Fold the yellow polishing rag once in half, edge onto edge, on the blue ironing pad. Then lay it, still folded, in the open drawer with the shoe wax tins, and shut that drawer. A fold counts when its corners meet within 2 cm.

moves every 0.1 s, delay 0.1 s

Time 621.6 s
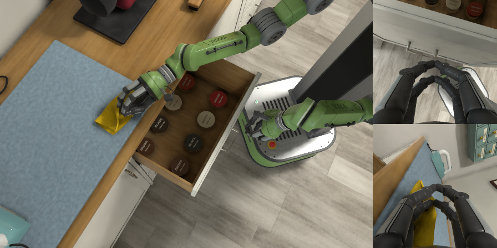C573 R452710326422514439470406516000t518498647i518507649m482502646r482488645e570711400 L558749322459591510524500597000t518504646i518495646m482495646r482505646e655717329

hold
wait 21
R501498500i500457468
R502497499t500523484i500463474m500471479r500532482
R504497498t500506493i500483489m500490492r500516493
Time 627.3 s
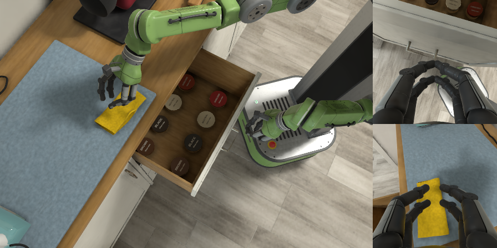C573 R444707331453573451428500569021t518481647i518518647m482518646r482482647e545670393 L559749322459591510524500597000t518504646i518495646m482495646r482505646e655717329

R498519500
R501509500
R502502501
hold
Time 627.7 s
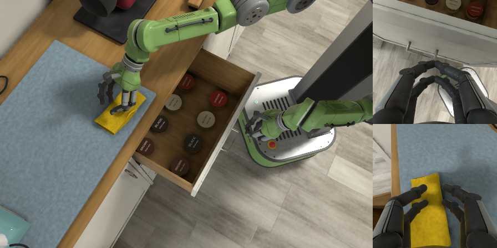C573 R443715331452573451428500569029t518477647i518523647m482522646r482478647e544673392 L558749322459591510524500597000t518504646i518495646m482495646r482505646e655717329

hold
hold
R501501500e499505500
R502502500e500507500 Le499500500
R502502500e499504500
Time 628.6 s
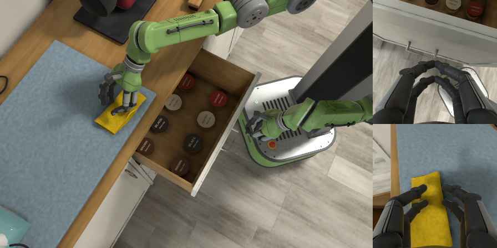C573 R443716331452573451428500569029t518477647i518523647m482522647r482478647e545676392 L558749322459591510524500597000t518504646i518495646m482495646r482505646e655717329

R501504500
R501505500
R501506501
R501499501
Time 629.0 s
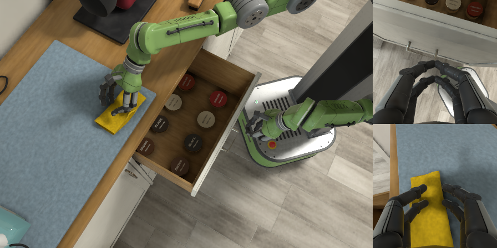C573 R443717330452573451428500569029t518477647i518523647m482522646r482478646e544676392 L559749322459591510524500597000t518504646i518495646m482495646r482505646e655717329

hold
Rr500499501
R501500500
Rr500499501
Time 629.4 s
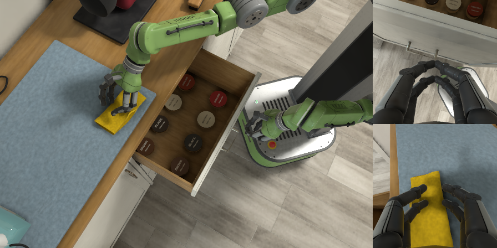C573 R443717330452573451428500569029t518477647i518523647m482523646r482478646e544676392 L558749322459591510524500597000t518504646i518495646m482495646r482505646e655717329

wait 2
R500502501
R500504502
Rr500498500
R500503501500500500500
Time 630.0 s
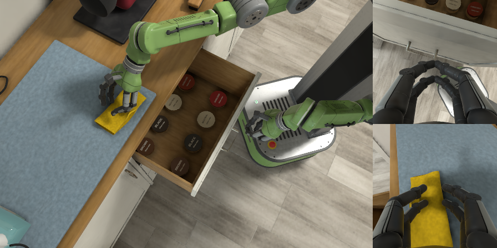C573 R443717331452573451428500569029t518477647i518523647m482523646r482477647e544676392 L559749322459591510524500597000t518504646i518495646m482495646r482505646e655717329

hold
Rr500499501
Rt500503500i500497500m500498500r500501501
Rt500505500i500494500m500495500r500504501
Rt500505500
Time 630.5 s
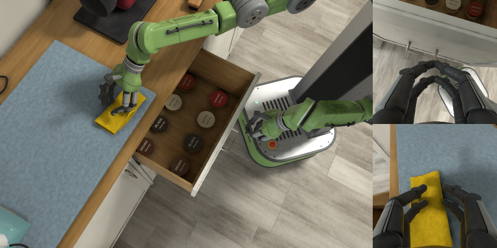C573 R443717331452573451428500569028t518478647i518522647m482522646r482477646e544676392 L558749322459591510524500597000t518504646i518495646m482495646r482505646e655717329

Rt500505500i500494500m500495500r500505500
Rt500505500i500494500m500495500r500506500
Rt500505500i500494500m500495500
Rt500505500i500494500m500495500r500501500
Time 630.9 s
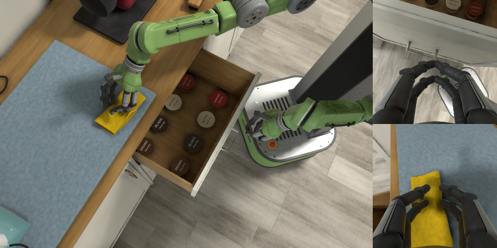C573 R443717331453573451428500569015t518485647i518515647m482517647r482479647e544676392 L559749322459591510524500597000t518504646i518495646m482495646r482505646e655717329

Rt500505500i500494500m500495500
Rt500505500i500494500m500495500
Rt500505500i500494500m500495500
Rt500505500i500494500m500494500
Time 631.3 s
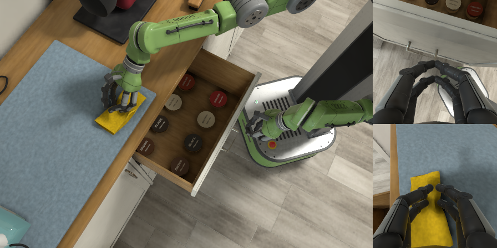C573 R443717331453573451428500569001t518491647i518508647m482512647r482478647e544676392 L559749322459591510524500597000t518504646i518495646m482495646r482505646e655717329

Rt500505500i500494500m500494500r500501500
Rt500506500i500494499m500494500
Rt500507499i500494498m500494499
R500503501t500506497i500491496m500495498r500505499
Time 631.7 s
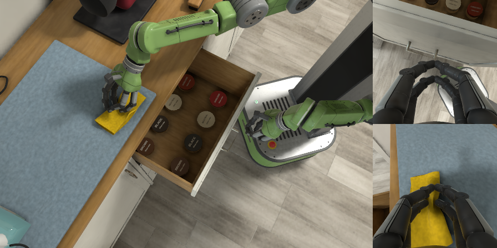C573 R443717331453573451428500569000t518494648i518506649m482506647r482478647e544676393 L559749322459591510524500597000t518504646i518495646m482495646r482505646e655717329

Rt500515492i500477488m500483491r500518494
Rt500524486i500465478m500471482r500532486
Rt500530480i500456467m500465473r500541478
hold
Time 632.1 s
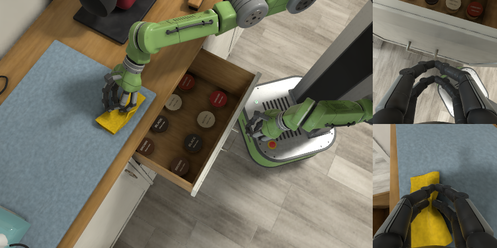C573 R443717331453573451428500569000t518496647i518506648m482500645r482481646e544676392 L559749322459591510524500597000t518504646i518495646m482495646r482505646e655717329

R500500501r500538479
R500493501m500467475
R501484501
R504474501
R510469501
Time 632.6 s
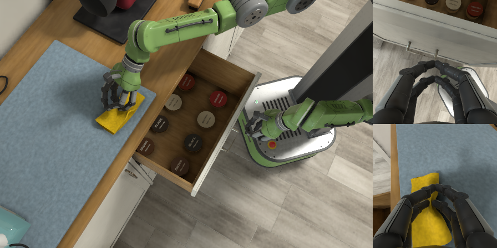C573 R443714331453573451428500569000t518497647i518506648m482500645r482482646e544675392 L558749322459591510524500597000t518504646i518495646m482495646r482505646e655717329

R520468502
R529471502
R536477502
R540484500
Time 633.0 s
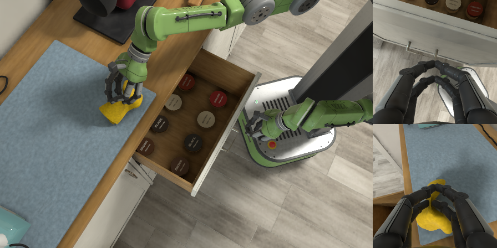C573 R451701331452573451428500570000t518497647i518506648m482500645r482482646e550674394 L558749322459591511524500597000t518504646i518495646m482495646r482505646e655717329

R544491495501499498500
R547497489503498497500
R547502485504497496500
R546506483504497496500
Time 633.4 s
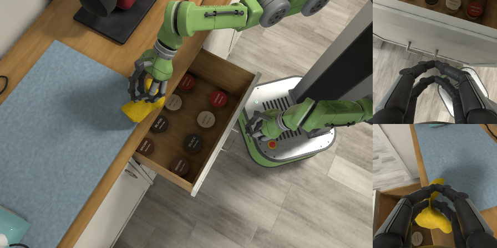C573 R469697329453574452427499569000t518497647i518506648m482500645r482482646e562678394 L558749322459591510524500597000t518504646i518495646m482495646r482505646e655717329

R545509484504497496500
R542516487504498495500
R533529490503498496500
R522542493
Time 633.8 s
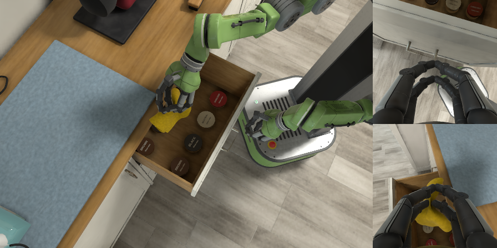C573 R489701322459579454425500566000t518497647i518506648m482500645r482482646e572681393 L558749322459591511524500597000t518504646i518495646m482495646r482505646e655717329

R511548497e511526504 Le500499500
R504549500
R501547502
R500546503
